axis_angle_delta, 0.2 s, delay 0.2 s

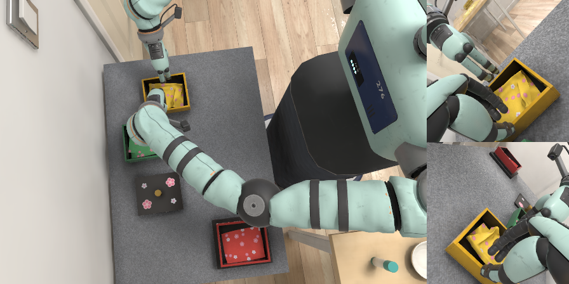R 496 -241 63, -1 0 -100, 8 100 0, 14, tips 13 26 105, 18 52 106, 3 53 106. L 526 -140 62, -1 -1 -100, 7 100 -1, 14, tips 13 -26 105, 18 -52 105, 3 -52 105. Base. Camera 440 169 918, -3 -21 -98, -97 23 -2

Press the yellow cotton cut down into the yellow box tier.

right position: 0.1 -0.2 -0.1; rotation: -0.92 -0.39 0.02 0.3; gripper: 1.3; thumb: 0.0 0.0 0.0; index: 0.1 0.0 0.0; middle: 0.0 0.0 0.0
left position: 0.1 -0.3 -0.2; rotation: -0.29 -0.94 0.20 0.4; gripper: 1.3; thumb: 0.0 0.0 0.0; index: 0.0 0.0 0.0; middle: 0.0 0.0 0.0
base: 0.0 0.0 0.0
